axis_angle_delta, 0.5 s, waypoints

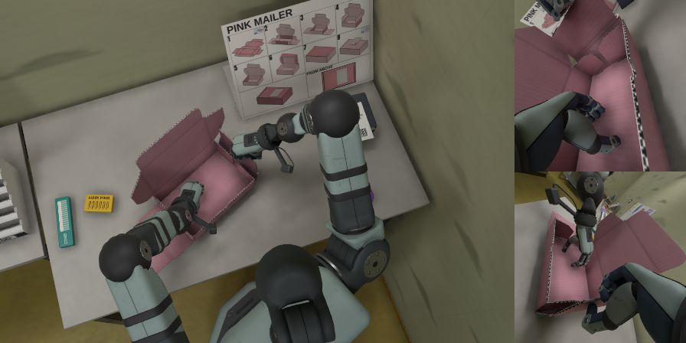R 442 -220 923, 8 9 -99, 64 76 12, 4, tips 13 14 91, 16 26 70, 5 37 63, -9 33 56. L 460 -67 815, 1 0 -100, -65 76 -1, 44, tips 13 -11 104, 18 -68 105, 4 -68 105, -10 -69 102. Base. Camera 75 55 2143, 24 -22 -95, -66 -75 0

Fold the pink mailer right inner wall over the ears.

right position: 0.0 3.7 -0.6; rotation: 0.02 0.03 1.00 5.3; gripper: 0.3; thumb: 0.0 0.1 0.0; index: 0.1 0.0 0.0; middle: 0.0 0.0 -0.1; ring: 0.0 0.0 0.0
left position: -0.2 0.1 -1.3; rotation: -0.46 0.61 -0.64 0.2; gripper: 4.4; thumb: 0.1 -0.2 0.1; index: -0.1 0.0 0.0; middle: -0.1 -0.4 0.1; ring: 0.0 0.0 0.0
base: 0.0 0.0 0.0
